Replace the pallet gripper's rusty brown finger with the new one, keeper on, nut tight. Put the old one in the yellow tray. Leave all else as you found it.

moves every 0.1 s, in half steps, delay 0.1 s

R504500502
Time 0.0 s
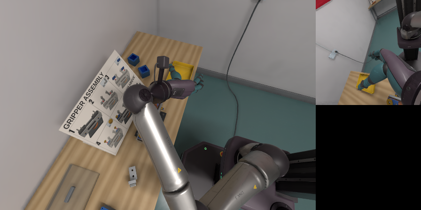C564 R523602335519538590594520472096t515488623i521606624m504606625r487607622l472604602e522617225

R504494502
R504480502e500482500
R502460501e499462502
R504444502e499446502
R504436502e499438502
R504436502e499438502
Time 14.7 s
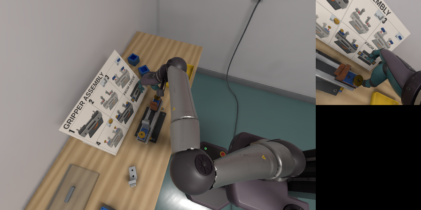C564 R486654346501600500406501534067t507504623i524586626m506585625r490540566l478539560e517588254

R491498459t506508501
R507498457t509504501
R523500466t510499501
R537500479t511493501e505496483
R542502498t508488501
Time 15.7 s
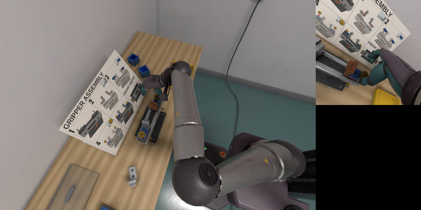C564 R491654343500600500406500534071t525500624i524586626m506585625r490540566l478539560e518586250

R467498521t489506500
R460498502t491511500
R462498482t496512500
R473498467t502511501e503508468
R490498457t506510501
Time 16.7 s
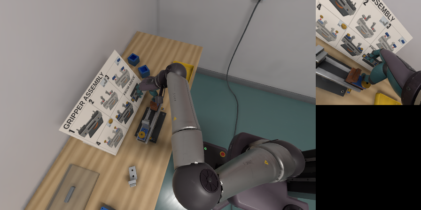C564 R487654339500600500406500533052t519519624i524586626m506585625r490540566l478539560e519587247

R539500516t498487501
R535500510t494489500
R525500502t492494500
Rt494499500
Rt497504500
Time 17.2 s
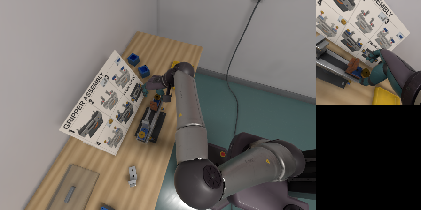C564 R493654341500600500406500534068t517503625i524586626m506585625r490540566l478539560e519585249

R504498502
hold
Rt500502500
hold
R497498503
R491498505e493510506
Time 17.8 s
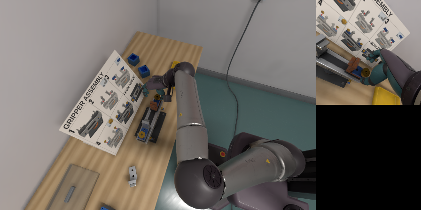C564 R493654341500600500406500533063t515508625i524586626m506585625r490540566l478539560e519585249

R488498519
R486500533
R480500537
R473500534t498506500
R464498517t498510500
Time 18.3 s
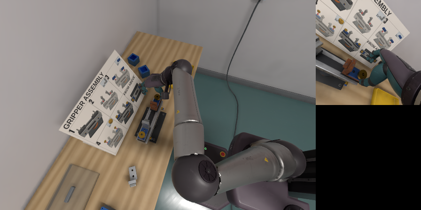C564 R491654344501600500406501534070t516501624i524586626m506585625r490540566l478539560e518586252

R459498500t500512500
R465498481t503512501
R475498466t506509501
R492500457
R507500457t507500500e508500460
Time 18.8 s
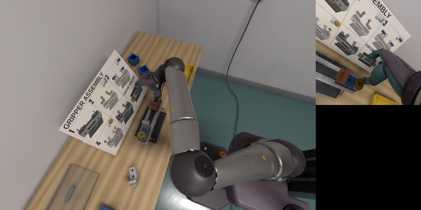C564 R484654345501600500406500533057t510514624i524586626m506585625r490540566l478539560e517587253

R525500467t507496500e509498469
R536500481t506493500e506496481
R541500500t503490501e502494501
R540500519t500489500e498494519
R531500535t496489500e494498534
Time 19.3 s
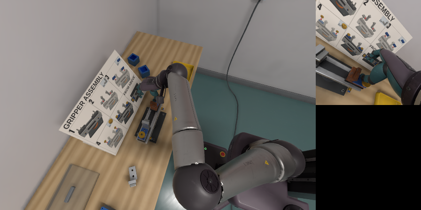C564 R487654339500600500406500533055t522516624i524586626m506585625r490540566l478539560e519586247

R517500542t493491500e493502543
R497498542t490494500e490508539
R483498536t489501500
R467498521t489508500
R461500501t493511500
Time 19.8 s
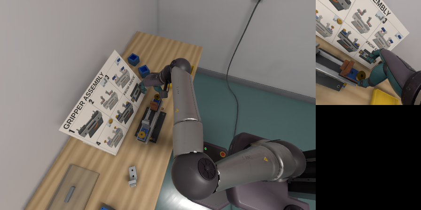C564 R490654345501600500406501534074t517497624i524586626m506585625r490540566l478539560e517587253

R465500481t498511500
R475498466t503510501
R491498459t507508501
R509500458t509503501
R527500468t508498501
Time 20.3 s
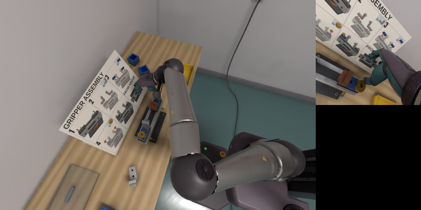C564 R484653343500600500406500533057t508514624i524586626m506585625r490540566l478539560e518587251

R538500482t506494501
R542500503t503491500e502496501
R542500518t500491500e497498516
R540500517t496492500e497498516
R540498508t493495500e501494507
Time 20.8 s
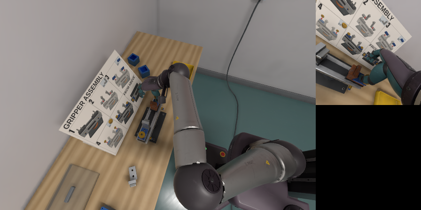C564 R489653339500600500406500533061t522510624i524586626m506585625r490540566l478539560e519586248

R538498497t493500500e505492498
R537498490t496502500e507492494
R528498490t499503500
hold
hold
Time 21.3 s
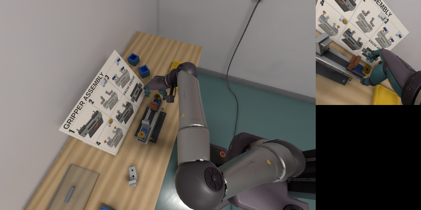C564 R496653340500600500406500534064t514506624i524586626m506585625r490540566l478539560e520584248

hold
hold
Rt500504500i500496500m500495501
hold
Rt500504500i500496500m500495500
Rt500504500i500495500m500495500
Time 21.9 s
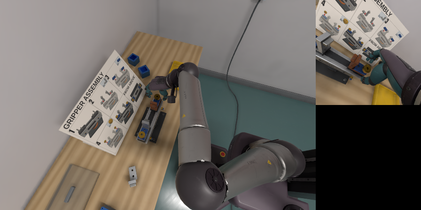C564 R497653339500600500406500533056t515511624i524582626m506581626r490540566l478539560e520584248

Rt500504500i500495500m500495500
Rt500504500i500495500m500495500
Rt500504500i500495500m500495500
Rt500504500i500494500m500495500
Rt500504500i500494500m500495500
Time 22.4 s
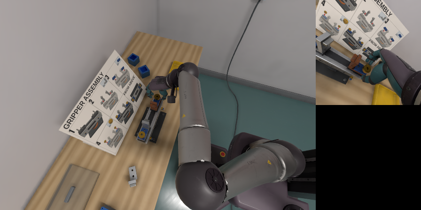C564 R497653339500600500406500533043t515516624i524575626m506573625r490540566l478539560e520584248

Rt500504500i500494500m500495500
Rt500505500i500494500m500495500
Rt500505500i500494500m500495500
Rt500505500i500494500m500495500
Rt500505500i500494500m500495500
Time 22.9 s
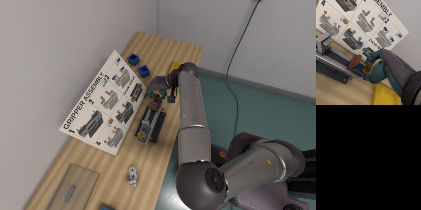C564 R497653339500600500406500533028t515523625i524566626m506566626r490540566l478539560e520584248

Rt500505500i500494500m500494500
Rt500501500m500500499
Rt500506499i499497499m500497499l501500499
Rt501511497i499495498m500495497r500500497l501500497
Rt501513497m500493498
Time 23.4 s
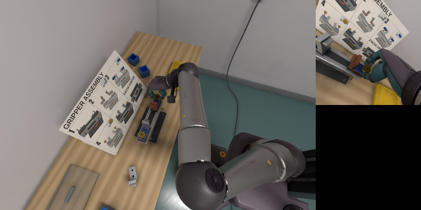C564 R497653339500600500406500533023t515525625i524562626m506564626r490540566l479539560e520584248

R504496502t501509498m500495498r500500497l501500497
R502494501r500500497l501501497
R502490501
R502490501t500509498r500500497l500500498
Rt500510498r500501497l500500498
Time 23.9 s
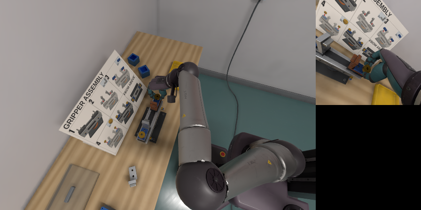C564 R497652339500600500406500533022t515526624i524561626m506563626r490540561l479540555e520584248

Rm500494498l500500498
Rr500501497l500501498
Rt501511497
Rr500501498l500501499
Rl500501499
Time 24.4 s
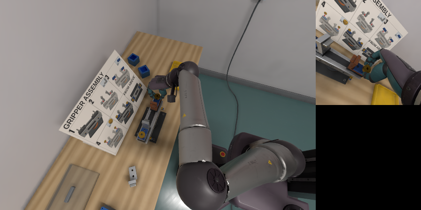C564 R497652339500600500406500533022t515526624i524561626m506563626r490541557l479540552e520584248

R504490502i498494498r500501499
R504478502t501512497m500494497r499501499l500501499
R509466515
R517464542t501513497m500493497
R527480570r500501500e490496570
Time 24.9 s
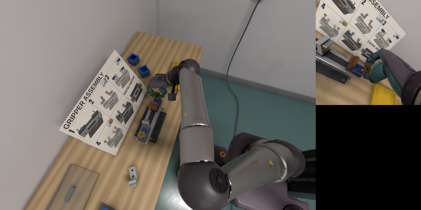C564 R497649340500600500406500533022t515526624i524561626m506563625r490542556l478542551e521582248

R534508593e483510597
R532544588e479526595
R524576562e479538576
R515600532e478546552
R508612512e477554534
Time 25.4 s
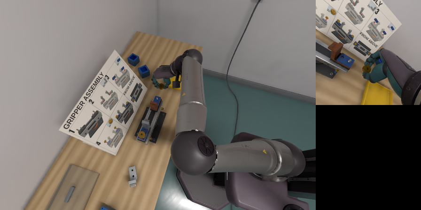C564 R502654355500600500406501533022t515526624i523561626m507563625r490543556l478542551e518584263

R505614504e478556526
R504612502e480558522
R504600500e483554519
R503582499
R503562499
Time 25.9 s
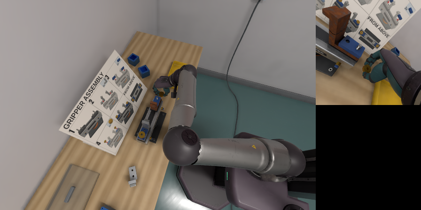C564 R502676356500600500406500533022t515526624i523561626m507563625r490543556l478542551e514595269

R503548499
R502532501
R503520499
hold
hold
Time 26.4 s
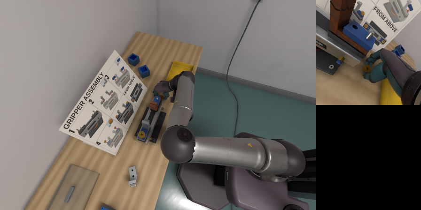C564 R503685356500600500406500533022t515526624i523561626m507563625r490543556l478542551e512600271

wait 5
R501498498
hold
hold
R502498501
hold
hold
Rt500507499i500497499m500497499
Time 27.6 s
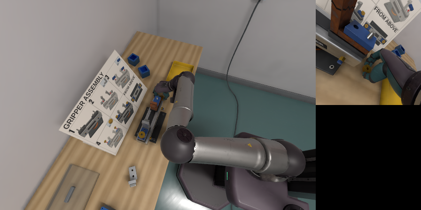C564 R502685356500600500406500533022t515526624i523561626m507563625r490543556l478542551e512600271

Rt501500500i500499500m500499500
Rt500498500i500502500m500502500
Rt500496500i499505500m500504500
Rt500491500i500515500m500512500r500499502l500499501
Rt500490500i500514500m500512500r500500504l501497503
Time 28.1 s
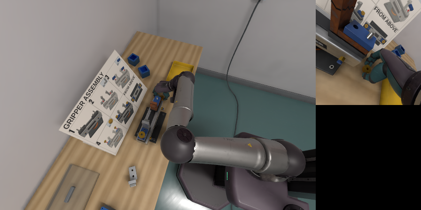C564 R502685356500600500406500533028t515522624i523565626m507566625r490543556l478542551e512600271

Rt500496500i500509500m500508500r500499504l500499504
Rr500497504l501499503
Rt500502500r500497504l501500506
Rr500499504
Rr500501503
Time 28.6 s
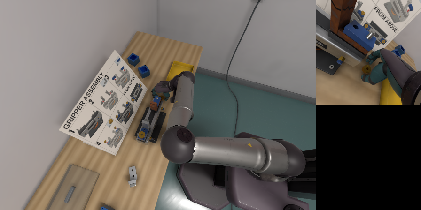C564 R502685356500600500406500533045t515517625i523577626m507576625r490540563l479539557e512600271

Rr500500502
R503488499r500500502
R503468499
R502440501e507472488
R502414501e512460483
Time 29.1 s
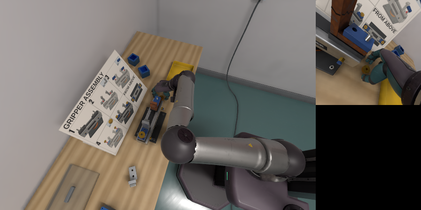C564 R502682356500600500406500533044t515517625i523577626m507576625r490540566l479539559e513599270

R502398501e515450480
R503388499e519444480
R502384496e522442479
R499382493e524444475
R492392473e522450457
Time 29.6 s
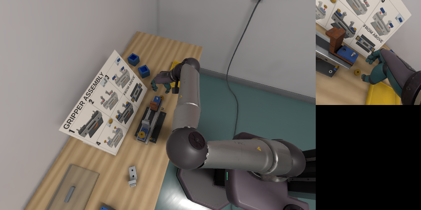C564 R502662356500600500406500533044t515517625i523577626m507576625r490540566l479539559e516590267

R482414440e522460427
R474446413e521474405
R469480398e520488396
R472510412e513502412
R483536443e503514447
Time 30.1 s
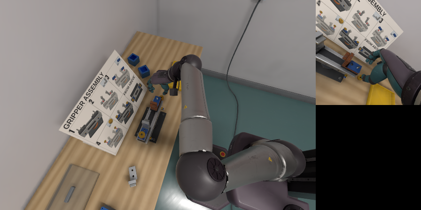C564 R498649342500600500406500533044t515517625i523577626m507576625r490540566l479539559e520582252

R494548473e493522480
R499548491
R503536499
R502522501
hold
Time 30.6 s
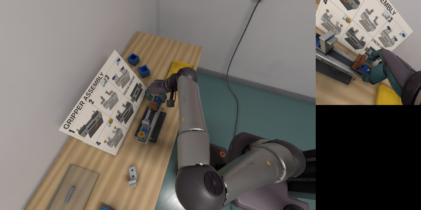C564 R496657337500600500406500533044t515517625i523577626m507576625r490540566l479539559e520585246

hold
hold
hold
Rt500505500i500494500m500495500
hold
Rt500505500i500494500m500495500
